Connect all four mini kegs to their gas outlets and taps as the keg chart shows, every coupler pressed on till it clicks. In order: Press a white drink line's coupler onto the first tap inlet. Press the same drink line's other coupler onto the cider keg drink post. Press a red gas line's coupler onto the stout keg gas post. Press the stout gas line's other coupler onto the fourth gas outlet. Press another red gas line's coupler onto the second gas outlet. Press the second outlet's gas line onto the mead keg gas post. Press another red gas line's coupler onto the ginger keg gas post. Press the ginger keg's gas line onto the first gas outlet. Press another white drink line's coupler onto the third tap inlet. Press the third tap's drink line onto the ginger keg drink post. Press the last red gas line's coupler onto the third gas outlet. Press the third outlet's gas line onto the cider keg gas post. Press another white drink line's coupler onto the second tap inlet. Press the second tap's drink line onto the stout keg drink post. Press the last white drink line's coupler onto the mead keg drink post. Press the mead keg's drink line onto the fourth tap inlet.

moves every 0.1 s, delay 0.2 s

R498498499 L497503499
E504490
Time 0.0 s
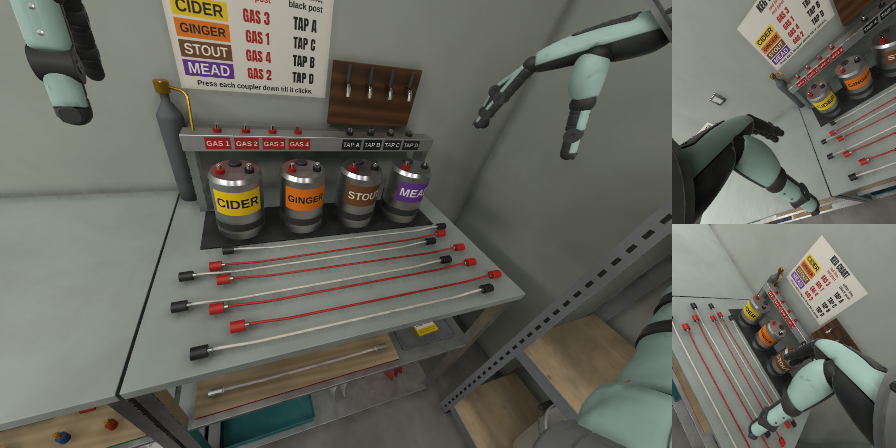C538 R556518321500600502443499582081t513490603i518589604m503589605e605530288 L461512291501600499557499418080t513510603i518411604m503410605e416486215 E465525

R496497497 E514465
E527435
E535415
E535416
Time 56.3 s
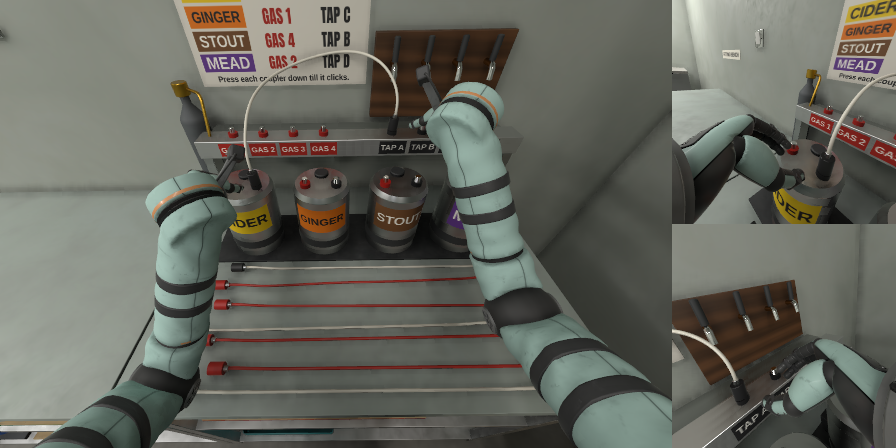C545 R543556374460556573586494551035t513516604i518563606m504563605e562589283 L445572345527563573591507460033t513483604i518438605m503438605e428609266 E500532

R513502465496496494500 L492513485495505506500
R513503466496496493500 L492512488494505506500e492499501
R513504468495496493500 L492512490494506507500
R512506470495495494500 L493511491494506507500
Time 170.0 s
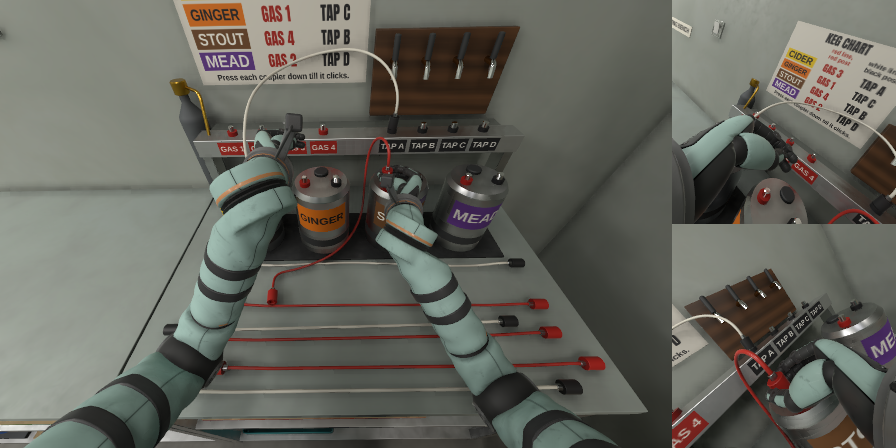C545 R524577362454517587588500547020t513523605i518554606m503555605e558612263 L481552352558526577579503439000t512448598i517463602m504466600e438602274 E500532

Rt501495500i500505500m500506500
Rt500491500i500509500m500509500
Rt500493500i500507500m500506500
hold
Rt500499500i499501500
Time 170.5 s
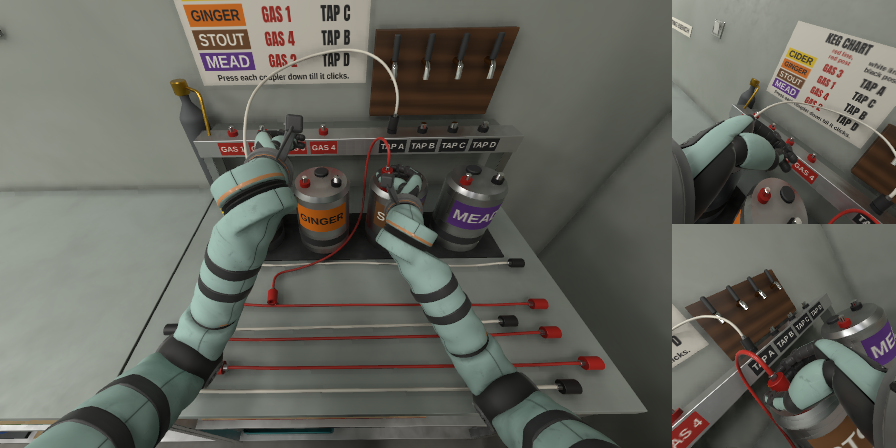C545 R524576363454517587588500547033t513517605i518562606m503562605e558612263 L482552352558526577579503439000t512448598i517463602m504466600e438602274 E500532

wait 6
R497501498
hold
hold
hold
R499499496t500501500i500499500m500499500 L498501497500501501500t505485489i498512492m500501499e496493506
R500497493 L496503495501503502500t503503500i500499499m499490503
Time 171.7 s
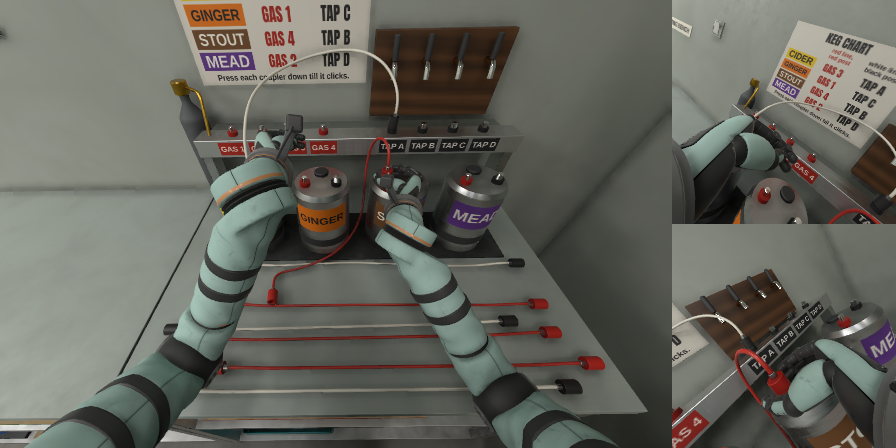C545 R524577362454517587588500547037t513515605i517564606m503564605e558612263 L482552352558526577579503439000t512448598i517463602m504466600e438602274 E500532

R501495490 L494505492501506503500t501526506i501482503m499476505
R503494487 L492507490501508504500t501532506i500476503m499473505e482498502
R505493485 L491508489501509505500t501531507i500479504
R506493484 L490508489501509505500t501533508i500477505
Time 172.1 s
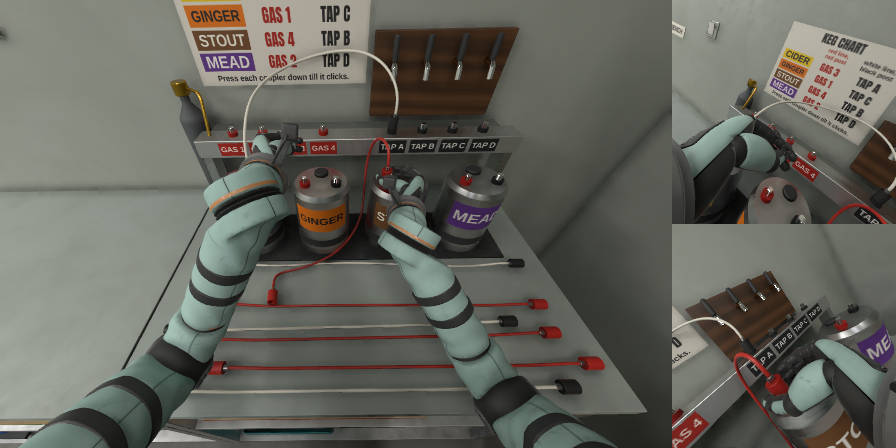C545 R525575360454517587588500547035t513516605i517563606m503563605e558613262 L480554350562528573575506434000t512450597i518461601m504463598e430603273 E500532

R506493484 L491508489501510505500m499478508
R506493485e517499497 L491508489501510505500t501532509m499477510
R505496487 L491508489501510505500
R505498488500499499500 L492509489501510506500i501477507
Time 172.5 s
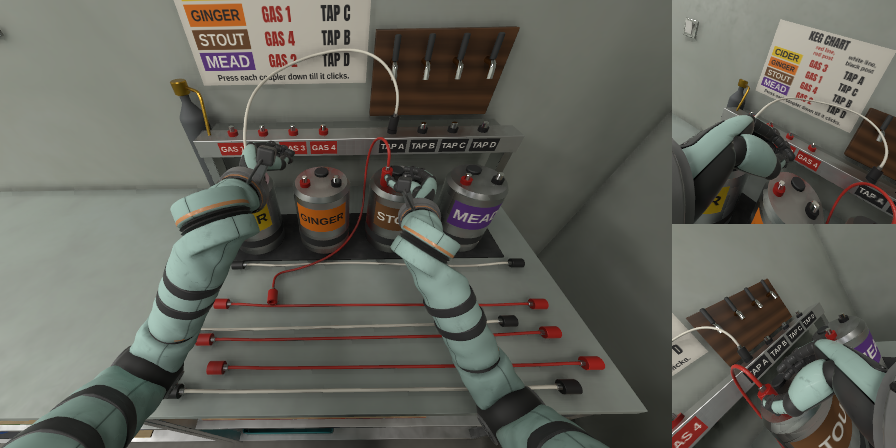C545 R529572353454517587588500547035t513516605i517563606m503563605e560615259 L477557346569532565564514424000t512452596i517461598m504461595e418605269 E500532

R504500489498498497500 L491509489501510506500e479492500
R505501490497498495500 L490508490501510505500
R505502491497498495500 L490508491501510505500i500477507
R504502491498498495500 L491508491501510505500
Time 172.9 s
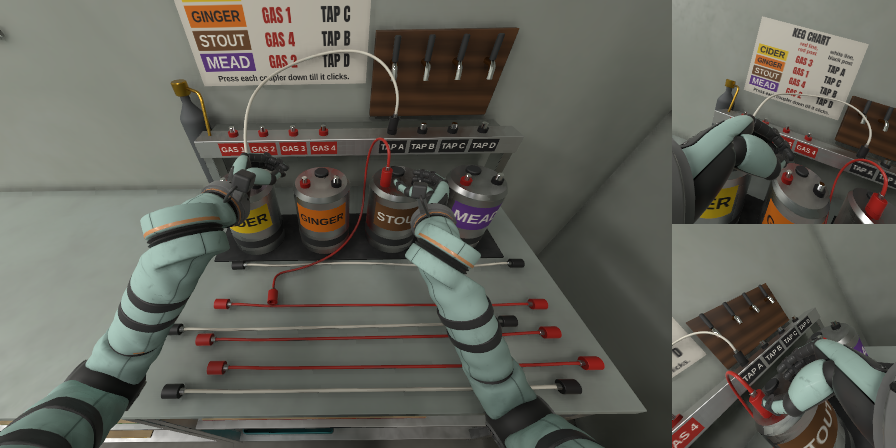C545 R532571348453520586587499549035t513516605i517563606m503563605e563616257 L474561341575538554550521416000t512452596i517461598m504461595e405603265 E500532

R504502491498497495500 L491509491501509505500
R505501492497497495500 L491509491501509505500i501477507
R506500492497497495500 L492509492501510505500
R505501493497497494500 L493509492501510505500
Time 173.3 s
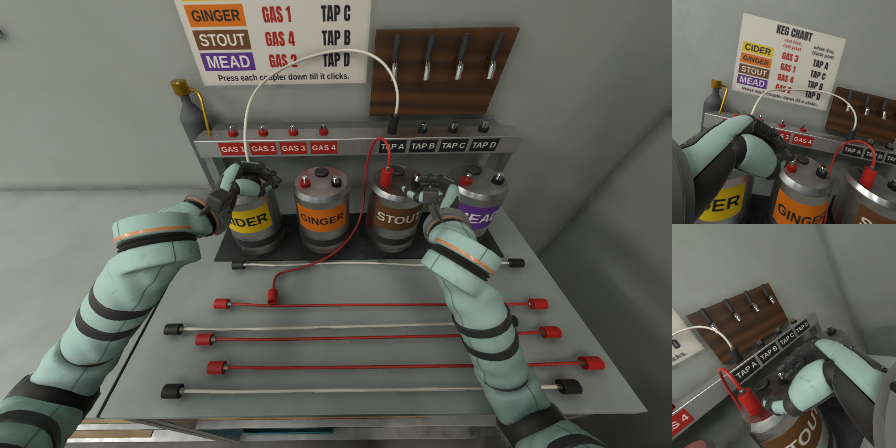C545 R536572345451527583585494552035t513516605i517563606m503563605e567616255 L472565337579543544536526410000t512452596i517461598m504461595e394600260 E500532

R505501493497497494500 L493508492501510505500
R505501493497498495500e523494498 L492508492501510506500i500477507
R504501494497498495500 L492509492502509506500
R504501495497497495500 L493509493502509505500
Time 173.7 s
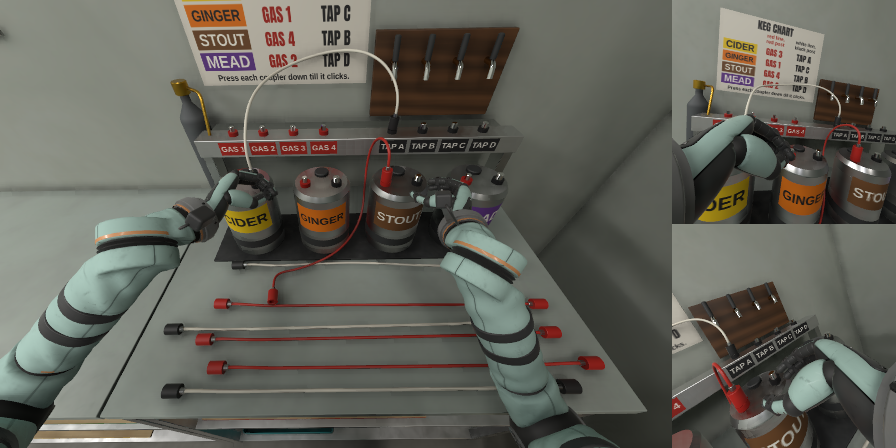C545 R539573342450534580582490556035t513516605i517563606m503563605e572615255 L470569334581550532519530406000t512452596i517461598m504461595e384595255 E500532

R505501495497497495500 L493509494501510505500i501477508
R506500494497497495500 L492508494501510505500
R505500495497497495500 L492507493501510505500
R505501496497497495500 L492507492501509505500
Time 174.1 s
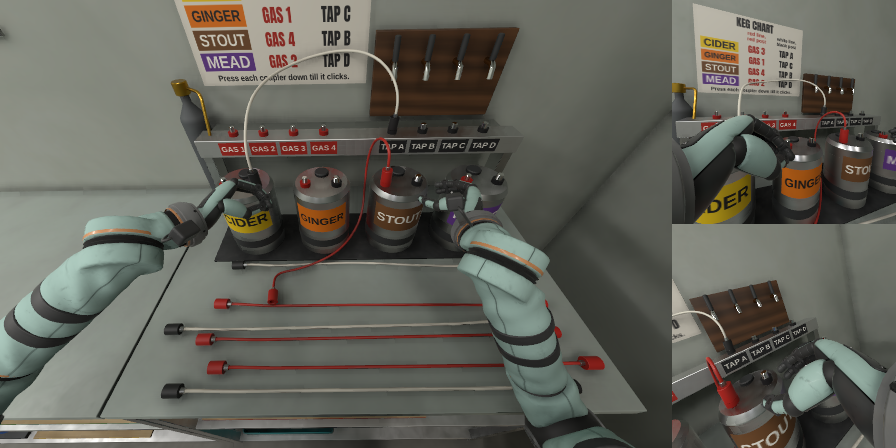C545 R543573340450541576579487559035t513516605i517563606m503563605e577614254 L468573331580556522502533406000t512452596i517461598m504461595e377588252 E500532

R506501496497498495500 L492508493501509505500
R506501495497498495500 L492508493501510505500
R506502495497497495500 L493508493501510505500
R505502495497497495500 L493508494501509506500
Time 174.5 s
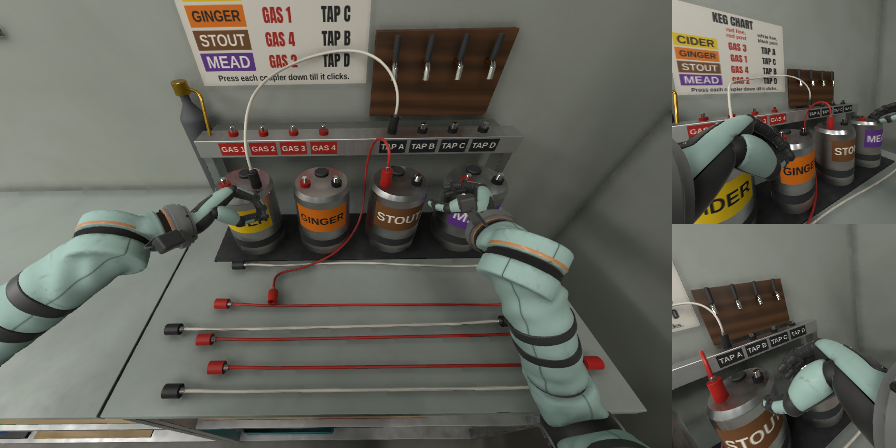C545 R546574339450548572576484563035t513516605i517563606m503563605e582612254 L466576328577563511485534407000t512453596i517461598m504461595e371579250 E500532

R505501495497497495500 L493508494501509506500
R505501495497497495500 L493508494502510505500
R505502495497498495500 L494508493502510505500
R505502495496498495500 L494508493501510505500
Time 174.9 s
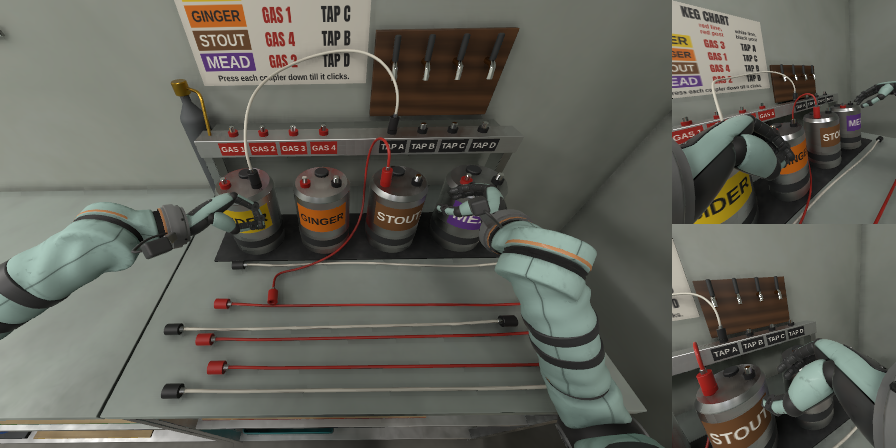C545 R550575337451555568572481567035t513516605i517563606m503563605e587610253 L464580326572569501469534411000t512453596i517461598m504461595e369574249 E500532

R505501495496497495500e521490495 L493509494501510505500
R505501495497497495500 L493509494501509505500
R506503495497497495500 L494509494501509506500
R505504494497497495500 L495510494502510506500
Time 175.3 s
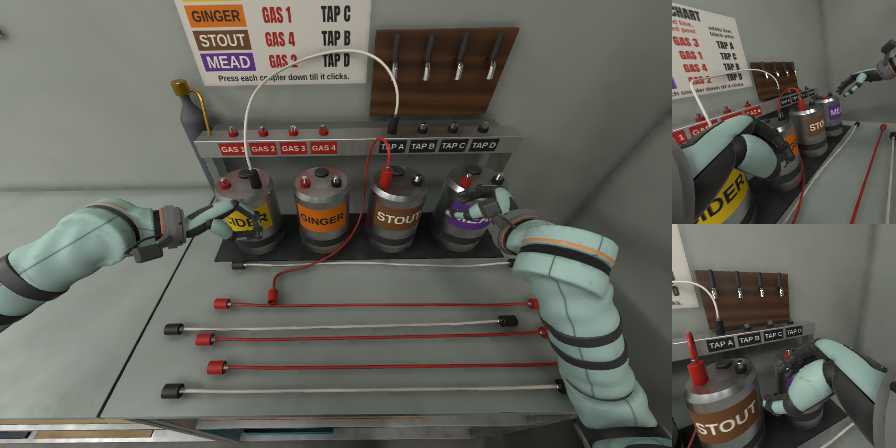C545 R554576335453562563568479571035t513516605i517563606m503563605e593607252 L463583323566575492453532418000t512453596i517461598m504461595e369574250 E500532

R505503495497498495500 L495510495502510505500
R505502496497498495500 L496510496501509505500
R505503495497497496500 L496510496501509506500
R506503495497497496500 L496511496501509506500
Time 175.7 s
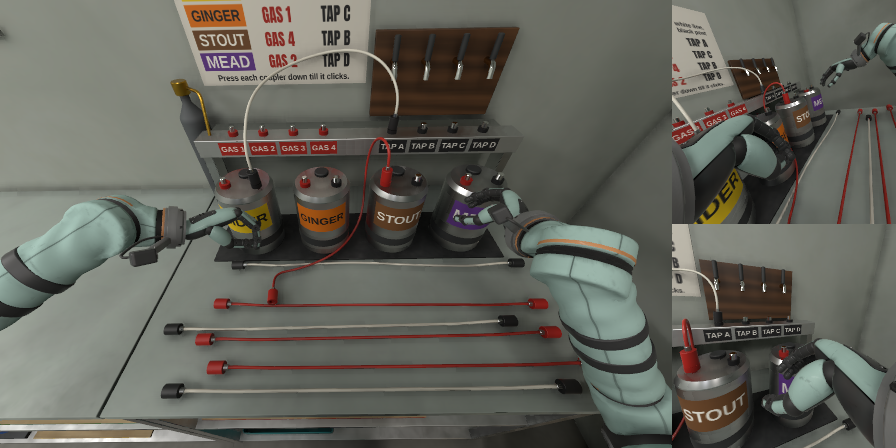C545 R558578334456568559563477574035t513516605i517563606m503563605e597605250 L461587321557581485438529427000t512453596i517461598m504461595e371575252 E500532

R506502496497497495500 L497511496501509505500
R506503496496497495500 L498511496501510505500
R506503496496498495500 L499512496502510505500
R506503496497498495500 L498512498502509506500
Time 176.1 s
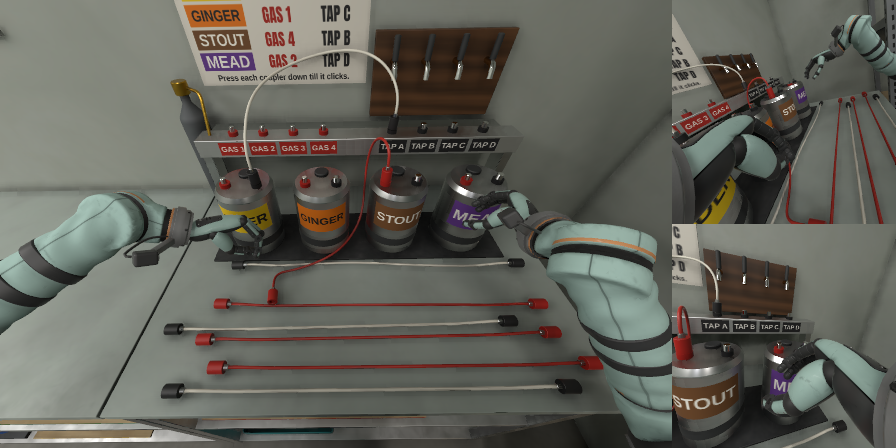C545 R562580332458573554558476578035t513516605i517563606m503563605e602602247 L461592319547586478426524437000t512453596i517461598m504461595e373575255 E500532

R506504496497497495500 L498513498501509506500
R506505496497497495500 L498514499501509505500
R507505496497498495500 L499515499502509505500
R507505496497498495500 L499515500502510506500
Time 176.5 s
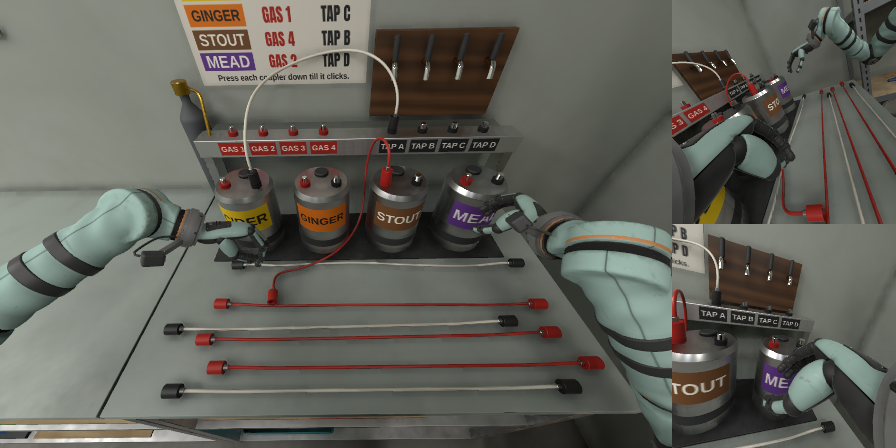C545 R566582331462579548553476581035t513516605i517563606m503563605e606599244 L461598319535590474416518450000t512453596i517461598m504461595e376576259 E500532

R507505497497497495500 L498516501501510506500
R507505497497497495500 L499518501501509505500
R507506497497497495500 L499519501502509505500
R508506497497498495500 L499520500502509506500
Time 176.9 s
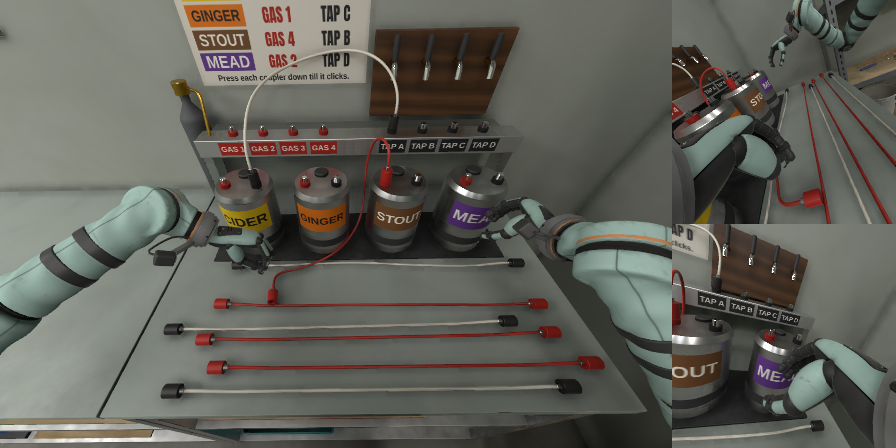C545 R570585330466584543548476584035t513516605i517563606m503563605e610597241 L461605319523593471408511463000t512453596i517461598m504461595e380577264 E500532

R508505496497498496500 L499521500502509506500
R506505496497497496500 L500522500501509505500
R505505497497498496500 L500520501501508505500
R504505498498498496500 L499517501502507504500
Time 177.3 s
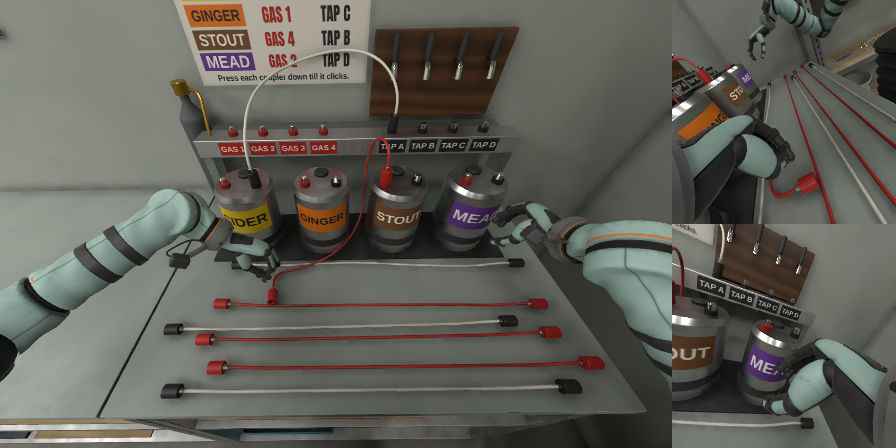C545 R575588329470587538543476587035t513516605i517563606m503563605e612595238 L460614320510595471403504478000t512453596i517461598m504461595e385580268 E500532

R502503498499499497500 L499512500501505503500
R501501498499499498500 L499508500501503502500
hold
hold
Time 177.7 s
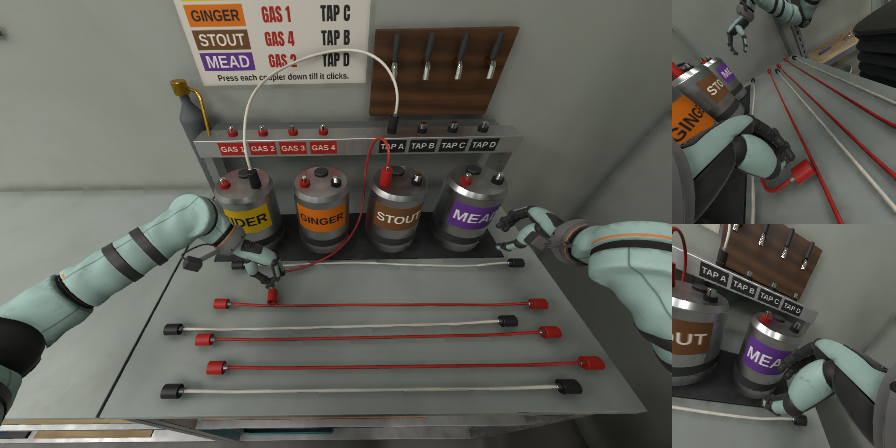C545 R577591328474590536540476589035t513516605i517563606m503563605e613594237 L461620321502596471401498487000t512453596i517461598m504461595e388581270 E500532

R498499498
L498501498
hold
hold
hold
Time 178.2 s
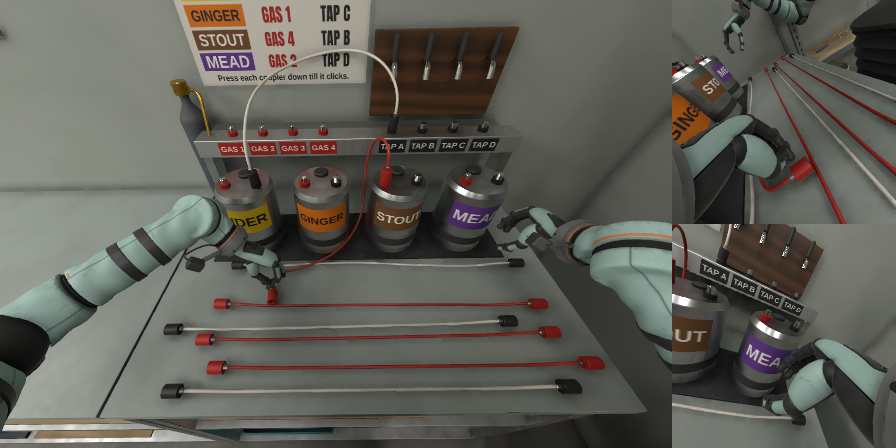C545 R578591328474590535539477589035t513516605i517563606m503563605e613594237 L461621321501596472401498488000t512453596i517461598m504461595e388581270 E500532

hold
L499500499
R498498498 L500500499
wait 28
Re493507504
Re480521509
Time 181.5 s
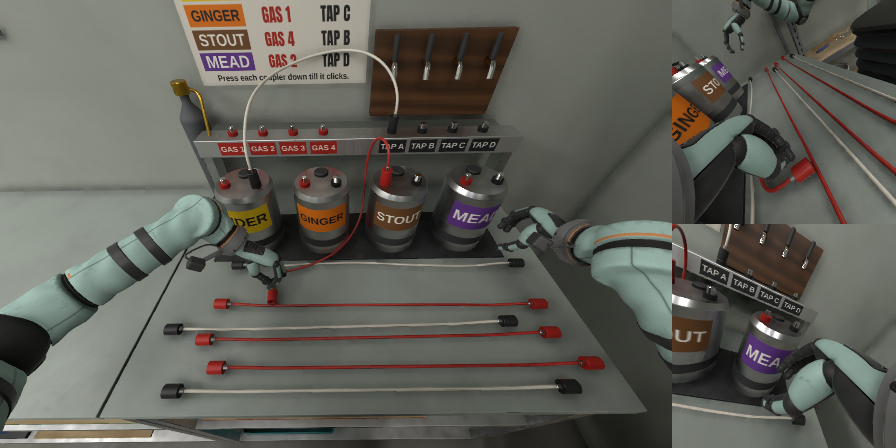C545 R578591328474590535539477589035t513516605i517563606m503563605e614594237 L461621321501596472401498488000t512453596i517461598m504461595e388581271 E500532

R497499499e467533513
R497499499e461534515
Re458530516 Lm499477510
Re456526517
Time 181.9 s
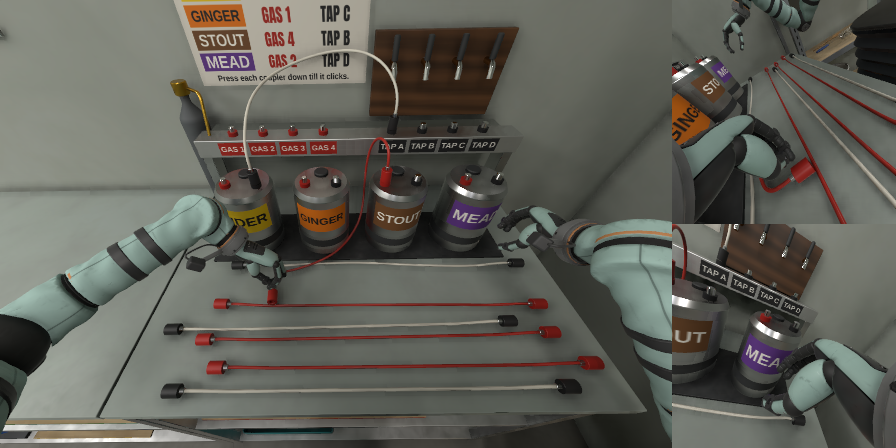C545 R578590328474590535539477589035t513516605i517563606m503563605e602605241 L461621321501596472401498488000t512453596i517461598m504461595e388581271 E500532

Re457521517
Re472511512
hold
hold
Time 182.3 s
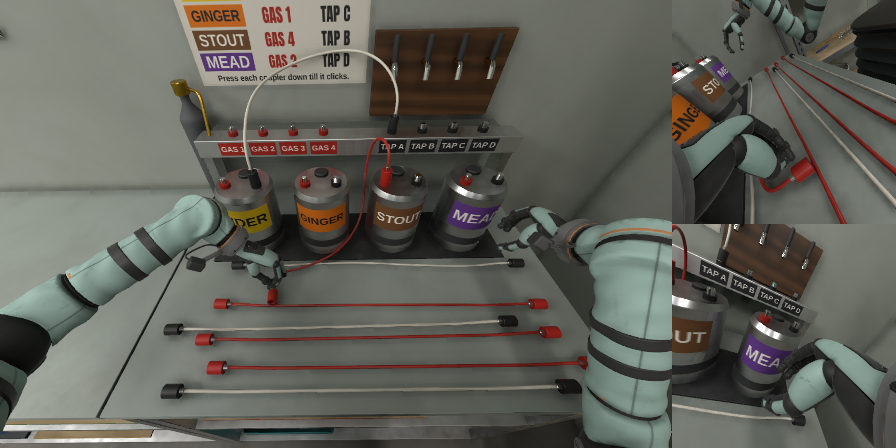C545 R578591328474590535539477589035t513516605i517563606m503563605e586614246 L461621321501596472401498488000t512453596i517461598m504461595e388581270 E500532

hold
hold
hold
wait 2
Lt501514508i500491505m500491507
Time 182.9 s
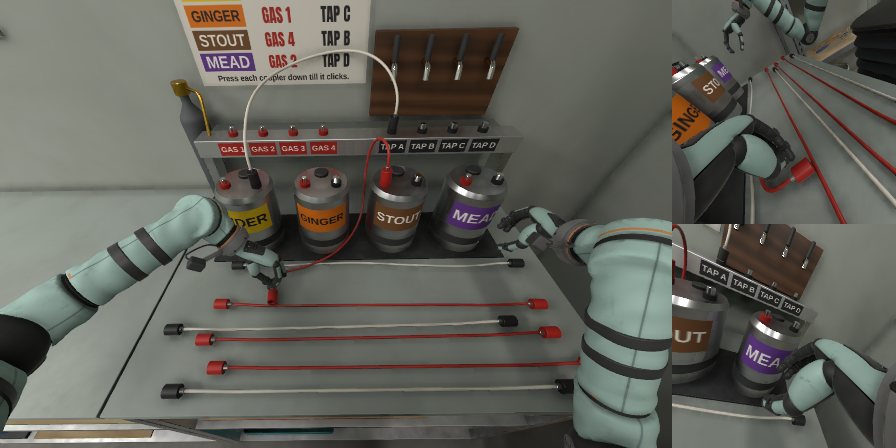C545 R578591328474590535539477589035t513516605i517563606m503563605e586614246 L461621321501596472401498488000t512453596i517461598m504461595e388581271 E500532

Lt501527509i500481507m500483509
Lt502532508
Lt502530508m500482509
Lt502531508
Lt502532508i500481507m500482509
hold
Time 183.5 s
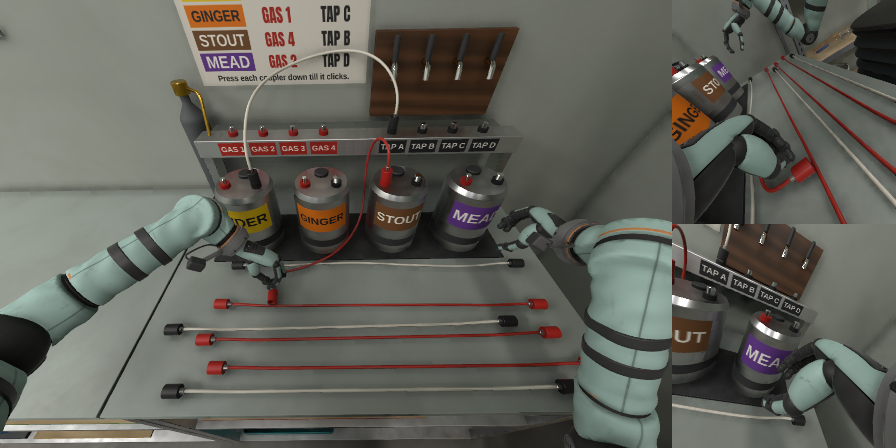C545 R578591328474590535539477589035t513516605i517563606m503563605e586614246 L461621321501596472401498488000t512454596i517462598m504462595e388581271 E500532

Lt501533508
Lt501533508i500481507m500483509
Lt501533508
Lt501534508i500481507
hold
Lt501519507i501482508m499485510
Lt499525508i501479507m499481508
Li501473507m499471510
Lt498535508i501468507m499468510
Lt500542509i502463508m499467511
Lt500549509i502457508m499462511
Lt496554508i501456509m499453511
